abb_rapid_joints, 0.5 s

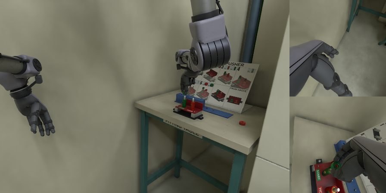R joints -4 16 92 15 -51 1, 459 -372 985, 0 0 -100, 100 0 0, 19, tips 15 31 124, 22 65 125, 5 66 125, -12 43 56, -28 40 51. L joints -39 6 114 21 -70 8, 129 230 934, -52 -32 -79, -84 1 54, 96, tips 15 12 123, 26 -105 124, 5 -106 125, -16 -106 122, -40 -102 103. Torso joints 730. Base. Camera -475 -109 1253, 95 -5 -30, -4 -100 1
T_ROB_R: MoveAbsJ [-4.2,16.2,92.0,15.4,-50.7,1.1], vmax, fine, tool0;
T_ROB_R: g_MoveTo 19.3;
T_ROB_R: Set_thumb [15.4,31.0,123.8];
T_ROB_R: Set_index [22.0,64.6,124.7];
T_ROB_R: Set_middle [5.0,66.1,124.7];
T_ROB_R: Set_ring [-11.8,43.0,55.6];
T_ROB_R: Set_little [-27.7,39.9,50.5];
T_ROB_L: MoveAbsJ [-38.6,5.8,113.9,20.9,-69.9,7.7], vmax, fine, tool0;
T_ROB_L: g_MoveTo 96.0;
T_ROB_L: Set_thumb [15.0,12.0,123.1];
T_ROB_L: Set_index [25.9,-105.4,124.4];
T_ROB_L: Set_middle [5.0,-106.2,125.3];
T_ROB_L: Set_ring [-16.1,-106.3,121.7];
T_ROB_L: Set_little [-39.7,-102.0,103.2];
Set_torso [730.0];
Set_base [0.0,0.0,0.0];

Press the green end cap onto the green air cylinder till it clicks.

T_ROB_R: MoveAbsJ [-4.0,15.7,89.6,15.5,-48.5,0.4], vmax, fine, tool0;
T_ROB_R: g_MoveTo 4.6;
T_ROB_R: Set_thumb [17.3,50.2,117.5];
T_ROB_R: Set_index [21.1,55.9,122.8];
T_ROB_R: Set_middle [5.0,56.3,120.8];
T_ROB_R: Set_ring [-11.6,43.1,55.6];
T_ROB_R: Set_little [-27.4,39.7,50.9];
